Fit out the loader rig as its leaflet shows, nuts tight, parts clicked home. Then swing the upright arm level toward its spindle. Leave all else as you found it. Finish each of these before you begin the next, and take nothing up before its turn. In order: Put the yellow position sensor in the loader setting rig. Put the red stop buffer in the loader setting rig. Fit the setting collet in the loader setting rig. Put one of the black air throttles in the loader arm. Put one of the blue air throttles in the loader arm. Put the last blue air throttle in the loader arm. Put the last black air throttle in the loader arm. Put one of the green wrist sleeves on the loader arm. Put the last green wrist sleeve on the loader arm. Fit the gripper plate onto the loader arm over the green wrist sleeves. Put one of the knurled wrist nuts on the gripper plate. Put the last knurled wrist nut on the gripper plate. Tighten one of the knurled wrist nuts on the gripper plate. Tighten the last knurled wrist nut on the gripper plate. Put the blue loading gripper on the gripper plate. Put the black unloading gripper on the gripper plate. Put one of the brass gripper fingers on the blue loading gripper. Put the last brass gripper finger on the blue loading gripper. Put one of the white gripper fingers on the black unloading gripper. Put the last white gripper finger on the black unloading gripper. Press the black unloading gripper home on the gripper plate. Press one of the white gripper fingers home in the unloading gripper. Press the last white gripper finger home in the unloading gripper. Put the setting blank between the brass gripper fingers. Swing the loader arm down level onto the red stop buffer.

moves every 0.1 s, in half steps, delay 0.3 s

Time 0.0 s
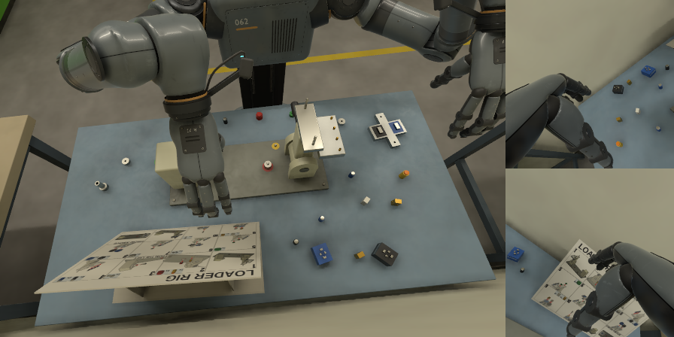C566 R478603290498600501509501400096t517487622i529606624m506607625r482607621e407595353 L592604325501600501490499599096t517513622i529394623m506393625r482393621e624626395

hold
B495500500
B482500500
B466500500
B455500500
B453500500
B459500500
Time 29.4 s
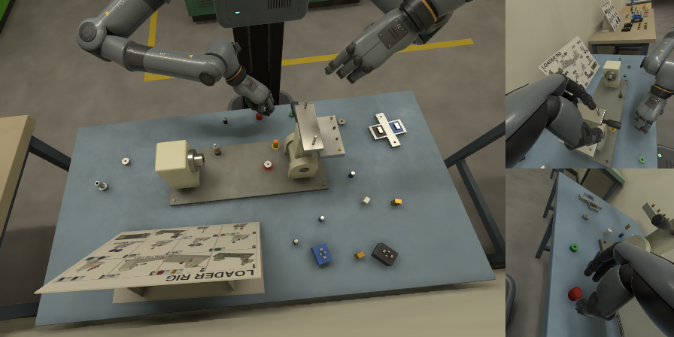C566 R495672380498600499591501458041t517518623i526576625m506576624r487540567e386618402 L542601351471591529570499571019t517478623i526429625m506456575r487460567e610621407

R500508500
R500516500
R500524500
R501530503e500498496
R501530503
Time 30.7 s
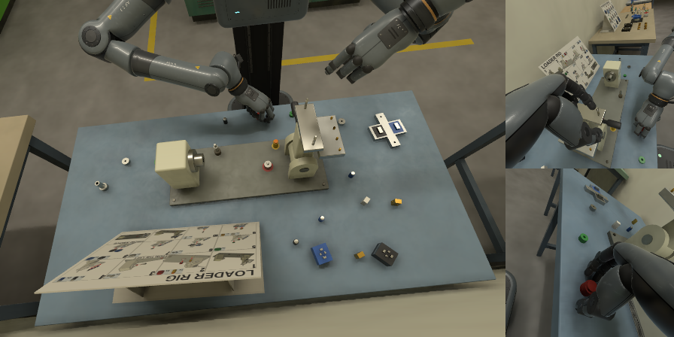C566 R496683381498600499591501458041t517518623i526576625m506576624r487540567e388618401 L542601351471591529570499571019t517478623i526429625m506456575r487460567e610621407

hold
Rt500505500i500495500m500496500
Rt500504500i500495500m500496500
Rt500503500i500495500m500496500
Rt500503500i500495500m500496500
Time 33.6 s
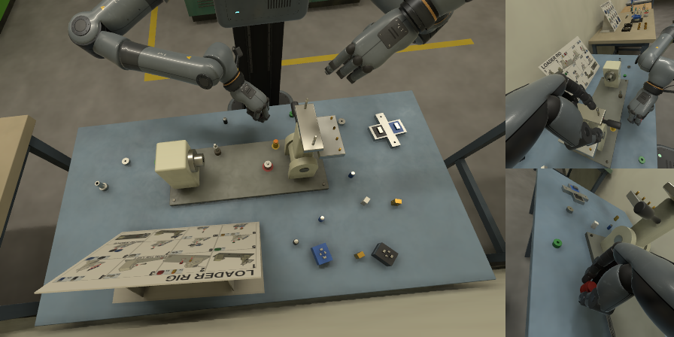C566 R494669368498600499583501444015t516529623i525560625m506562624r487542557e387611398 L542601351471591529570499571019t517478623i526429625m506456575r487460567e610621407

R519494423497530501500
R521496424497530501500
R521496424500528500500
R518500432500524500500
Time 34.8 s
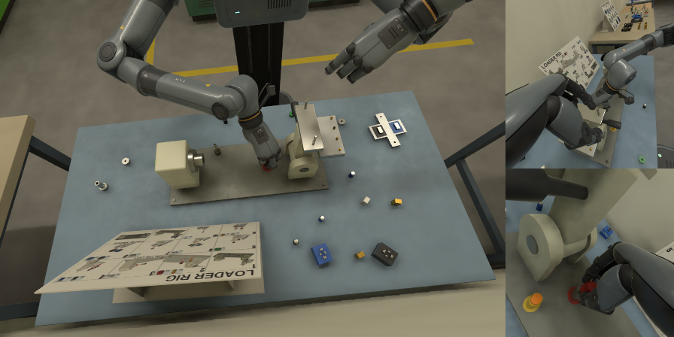C566 R503668331498600500551501414015t516529623i525560625m506562624r487542557e406618381 L542601351471591529570499571019t517478623i526429625m506456575r487460567e610621407

R499500502
hold
hold
hold
R500502500501502498500
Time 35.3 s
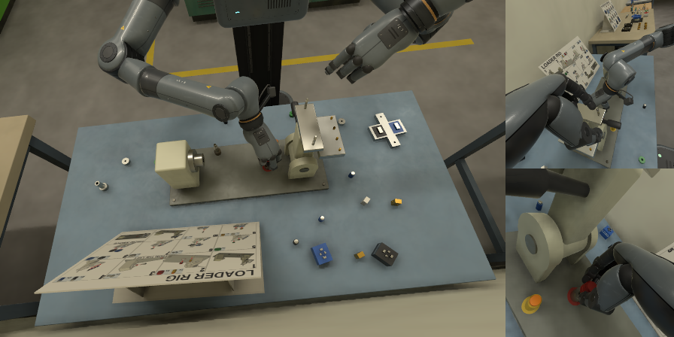C566 R503669331498600500551501414015t517529623i525560625m506562624r486543556e406619381 L542601351471591529570499571019t517478623i526429625m506456575r487460567e610621407

R500506500503502499500
R499508497503500499500
R499508497503500499500
R498510499505500499500
R498510499
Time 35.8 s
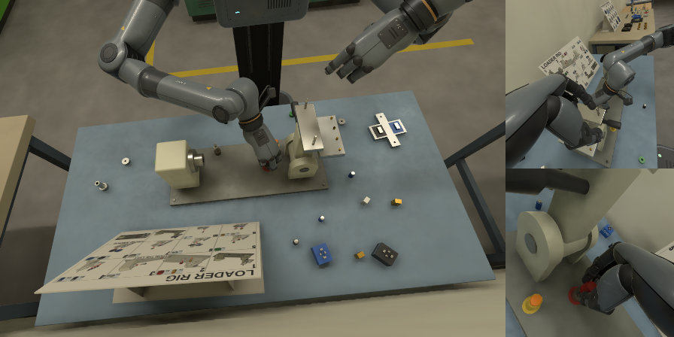C566 R503670331498600501550502413015t517529623i525560625m506562624r486543556e406619381 L542601351471591529570499571019t517478623i526429625m506456575r487460567e610621407

R498508499
R500506500
R500506500
R500506500
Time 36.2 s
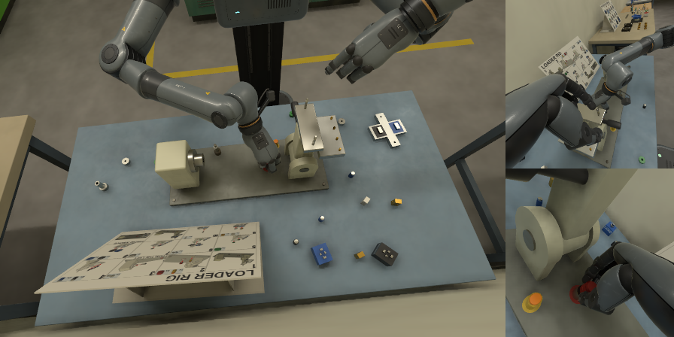C566 R502672331499600503550504414015t517529623i525560625m506562624r486543556e406620382 L542601351471591529570499571019t517478623i526429625m506456575r487460567e610621407

R500506500
R500508500
R500506500
R499506502
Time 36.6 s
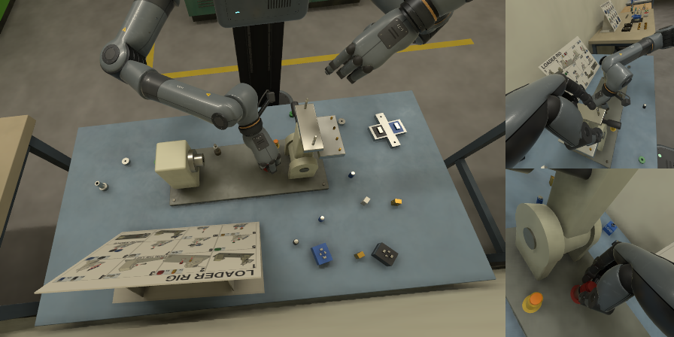C566 R502673330499600503550504414015t517530623i525560625m506562624r486543556e406620382 L542601351471591529570499571019t517478623i526429625m506456575r487460567e610621407

R497506501
Re501510503
R498506499
hold
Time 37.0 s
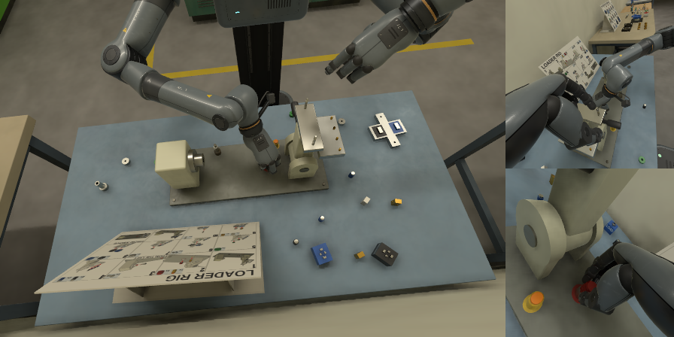C566 R502674331499600503550503414015t517530623i525560625m506562624r486543556e407621382 L542601351471591529570499571019t517478623i526429625m506456575r487460567e610621407

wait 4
R497502501
hold
R498500499
hold
hold
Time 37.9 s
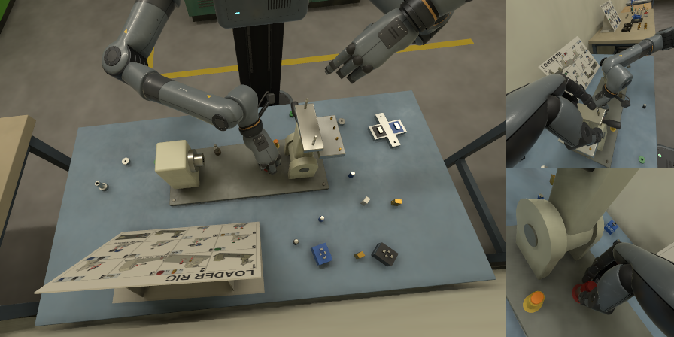C566 R503675331499600503550503414015t517530623i525560625m506562624r486543556e407622382 L542601351471591529570499571019t517478623i526429625m506456575r487460567e610621407

R498498499
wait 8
R497496501
hold
R498496499
R498494499
hold
R500500500
hold
hold
hold
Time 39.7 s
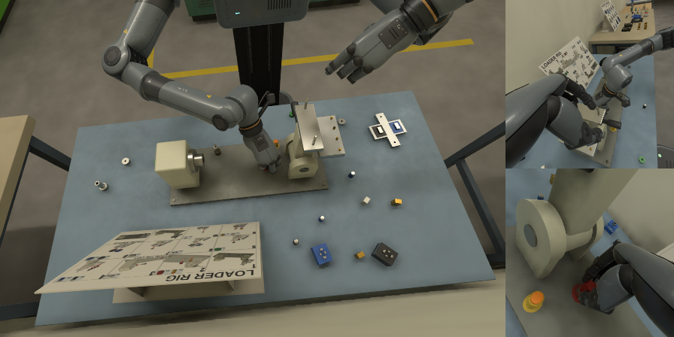C566 R503675331499600503550504414015t517530624i525560625m506562624r486543556e407622382 L542601351471591529570499571019t517478623i526429625m506456575r487460567e610621407

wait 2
Rt502518494
R497498501t501509498i500495499m500496499
Rt500499500i500501500m500500501
Rm500501500
Rt500499500i500501500m500501500
Rt500498500i500502500m500502499
Rt500497500i500503500m500503500
R500500500t500492500i501512499m500510500r500498504
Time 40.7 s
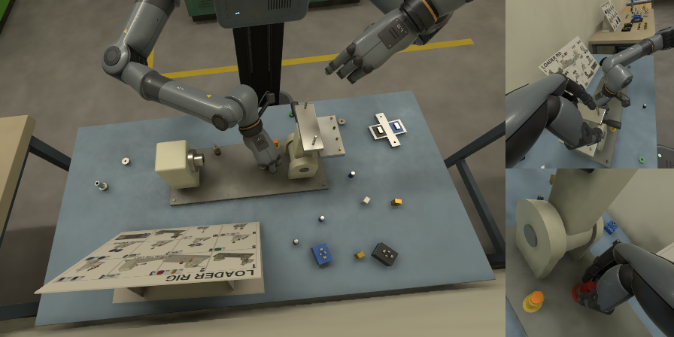C566 R502674331499600503550503414019t517528624i525563626m506564625r486543556e406621382 L542601351471591529570499571019t517478623i526429625m506456575r487460567e610621407

Rt500494500i501512499m500508500r500499505
Ri501507499m500504500r500500506
Ri500501500r500499506
hold
Ri500499500r500499503
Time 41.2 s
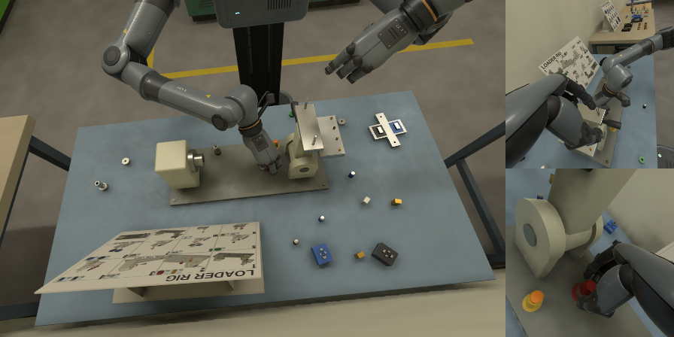C566 R502674331499600503550504413036t517521624i526574625m506573625r487542560e406621382 L542601351471591529570499571019t517478623i526429625m506456575r487460567e610621407

Rr500500502
hold
hold
R500492500
R500484500
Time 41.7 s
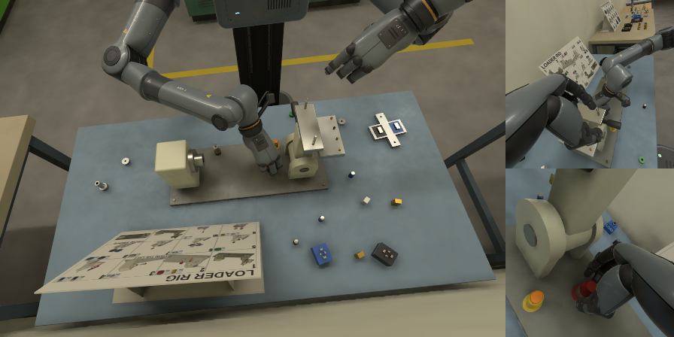C566 R502674331499600503550504414036t517520624i526573625m506573625r487541566e406621382 L542601351471591529570499571019t517478623i526429625m506456575r487460567e610621407

R497470501
R497458501
R491446499500502500500
R481436496499504502500
R467430493499508502500
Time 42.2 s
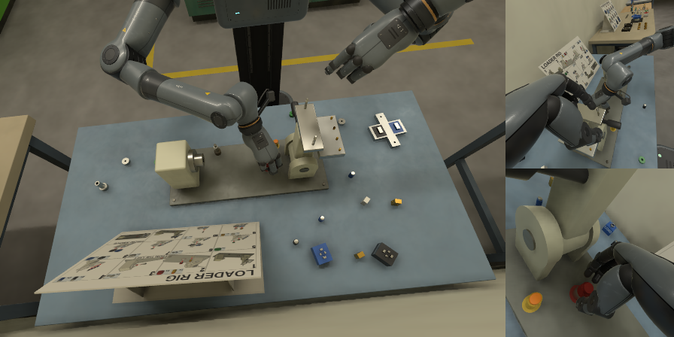C566 R502670331499600503550503413036t517520624i526573625m506573625r487541567e406619381 L542601351471591529570499571019t517478623i526429625m506456575r487460567e610621407

R455424490497512501500
R450422490497512501500
R447422488497512501500
R444426486497514501500e471468518
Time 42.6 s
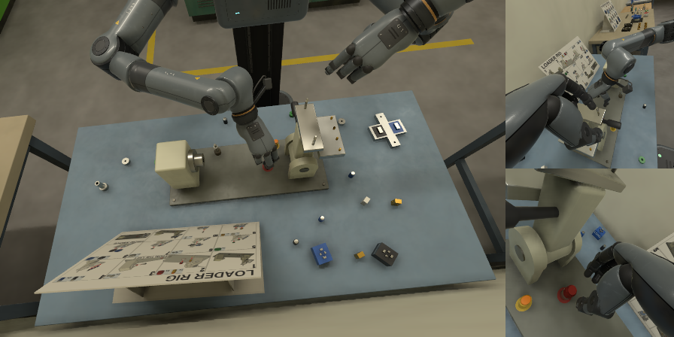C566 R497656329498600502546503411036t517520624i526573625m506573625r487541567e401611382 L542601351471591529570499571019t517478623i526429625m506456575r487460567e610621407

R440436484497516501500
R432454477497516498500
R425470470496518495500
R418484466497520494500
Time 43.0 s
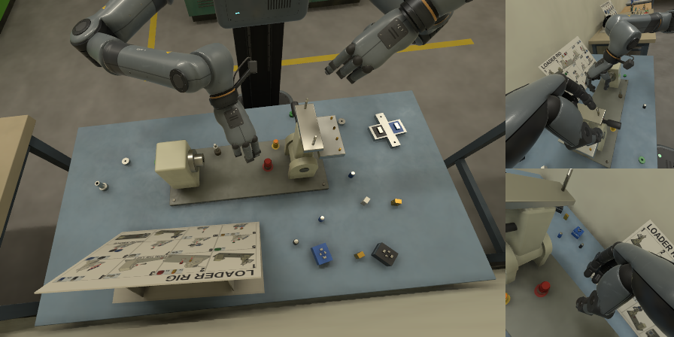C566 R486641327499600500538501408036t517520624i526573625m506573625r487541567e396605385 L542601351471591529570499571019t517478623i526429625m506456575r487460567e610621407

R414492462495520493500
R412496461495520493500
R412494461494520494500
R415494460494520494500
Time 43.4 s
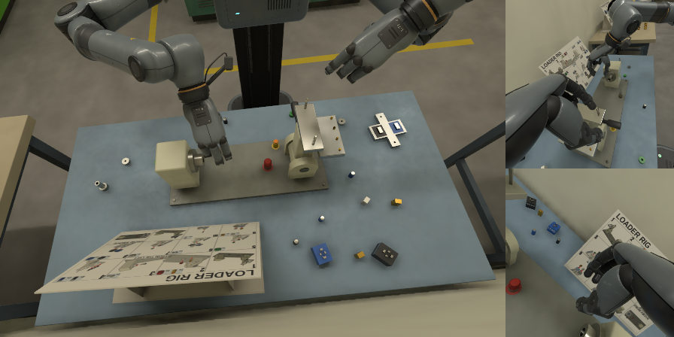C566 R471633321502600497525497403036t517520624i526573625m506573625r487541567e388600393 L542601351471591529570499571019t517478623i526429625m506456575r487460567e610621407

R415496460495520493500
R412496461493520492500
R409496461492520493500
R412498461492520493500
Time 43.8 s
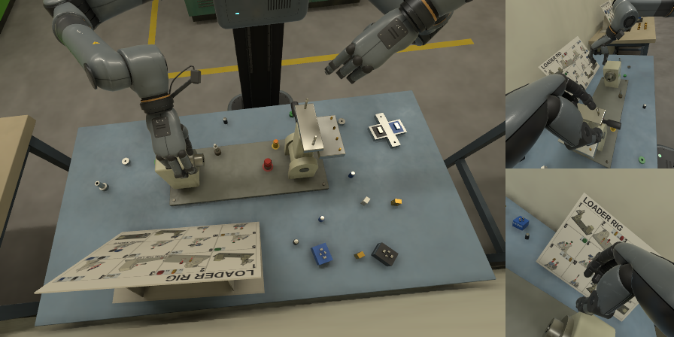C566 R452632312506600493510492401036t517520624i526573625m506573625r487541567e382596402 L542601351471591529570499571019t517478623i526429625m506456575r487460567e610621407

R415502460492522493500
R415510455491522492500
R417516452490522494500
R419518453490522494500
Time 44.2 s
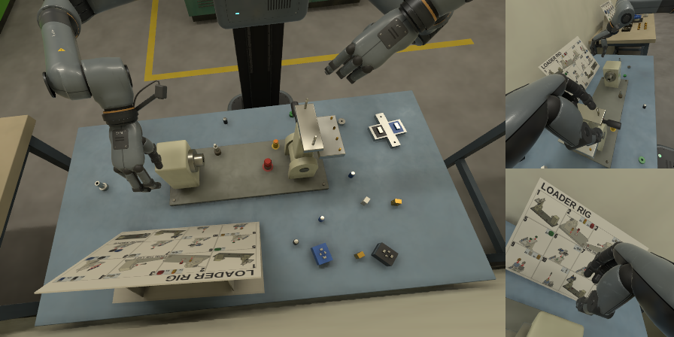C566 R430631302511598486492487401036t517520624i526573625m506573625r487541567e379593409 L542601351471591529570499571019t517478623i526429625m506456575r487460567e610621407

R420520454488522493500
R420518454488522493500
R419518456488522493500
R421518457488522493500
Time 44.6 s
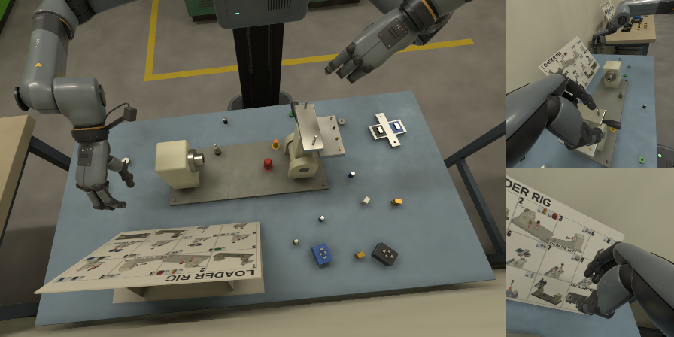C566 R412635292513596477475481405036t517520624i526573625m506572625r487541567e379596409 L542601351471591529570499571019t517478623i526429625m506456575r487460567e610621407

R419518456488522493500
R428520453490520494500
R440522452493516496500
R456522449495510497500
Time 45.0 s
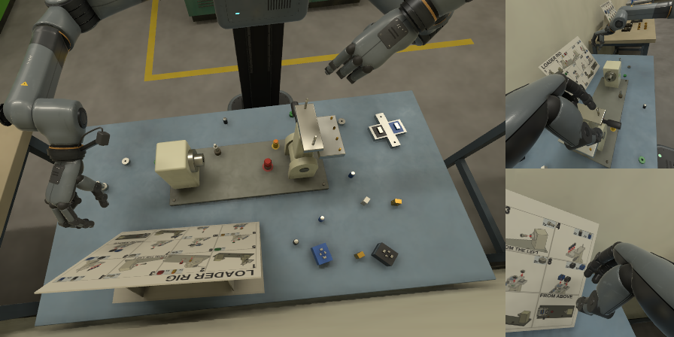C566 R395639281514593466459475412036t517520624i526573625m506572625r487541567e380601406 L542601351471591529570499571019t517478623i526429625m506456575r487460567e610621407

R468524447496504500500
R476524449
R483522453
R489516463
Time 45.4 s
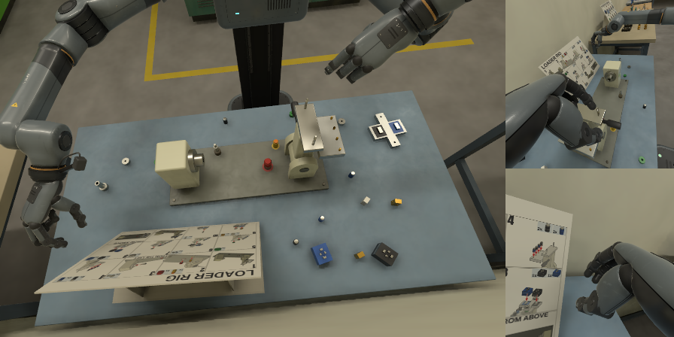C566 R382643271514591461450473418036t517520624i526573625m506572625r487541567e386607397 L542601351471591529570499571019t517478623i526429625m506456575r487460567e610621407

R495510476
R499504490
hold
hold
